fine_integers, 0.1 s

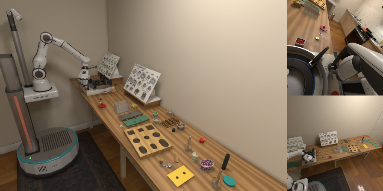R 462 -185 75, 0 0 -100, -50 -87 0, 14, tips 22 43 177, 22 91 178, 9 64 89, -14 60 79, -31 59 72. Base. Camera 11 -1862 748, 54 74 -41, 82 -57 5
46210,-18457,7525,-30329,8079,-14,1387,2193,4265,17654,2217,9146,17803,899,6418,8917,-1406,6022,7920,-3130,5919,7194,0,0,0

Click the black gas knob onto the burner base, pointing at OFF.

46152,-18520,7692,-30321,8086,-3,6,2278,5203,17474,2323,8188,17594,896,6434,8931,-1441,5973,7975,-3053,5925,7229,-1,11,0
